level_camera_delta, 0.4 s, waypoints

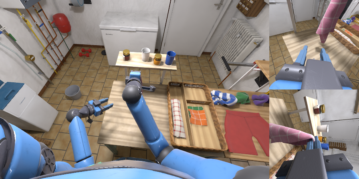R 12 484 457, 10 43 90, 5 -91 42, 6. L -172 682 383, 64 46 61, 69 -1 -73, 46. Base. Head 6 54. Camera 918, 0 81 58, 100 0 0

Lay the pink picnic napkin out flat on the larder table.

R489498528500532500500 L554501508493461505500 B500500500
